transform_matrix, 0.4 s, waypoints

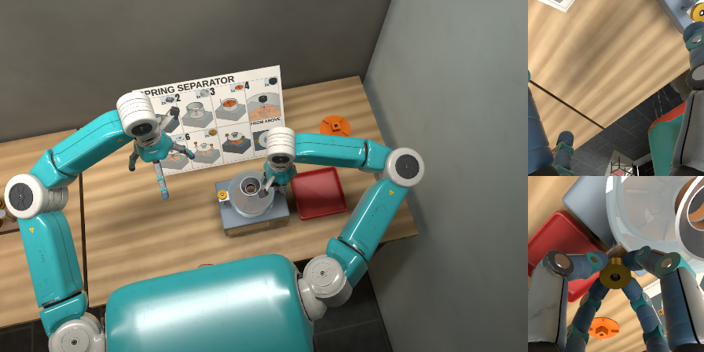R 362 -240 166, 0 -1 -100, 100 6 0, 20, tips 0 -18 123, 17 0 123, 0 16 122, -17 0 122. L 417 46 313, 0 0 -100, 0 -100 0, 126, tips 0 73 123, 96 0 109, 0 -73 123, -96 0 109. Base. Camera -77 -110 1246, 39 -8 -92, -21 -98 -1
right matrix: -0.057 0.998 -0.003 0.362 0.998 0.057 -0.005 -0.240 -0.005 -0.004 -1.000 0.166; gripper: 0.020; thumb: 0.000 -0.018 0.123; index: 0.017 0.000 0.123; middle: 0.000 0.016 0.122; ring: -0.017 0.000 0.122
left matrix: 1.000 0.000 -0.002 0.417 0.000 -1.000 0.000 0.046 -0.002 0.000 -1.000 0.313; gripper: 0.126; thumb: 0.000 0.073 0.123; index: 0.096 0.000 0.109; middle: 0.000 -0.073 0.123; ring: -0.096 0.000 0.109
base: 0.000 0.000 0.000

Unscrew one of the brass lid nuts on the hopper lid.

right matrix: -0.705 0.709 -0.003 0.361 0.709 0.705 -0.005 -0.239 -0.002 -0.005 -1.000 0.168; gripper: 0.005; thumb: 0.000 -0.002 0.114; index: -0.007 0.001 0.109; middle: 0.001 -0.005 0.110; ring: 0.006 0.001 0.109
left matrix: 1.000 0.000 -0.001 0.416 0.000 -1.000 0.000 0.046 -0.001 0.000 -1.000 0.313
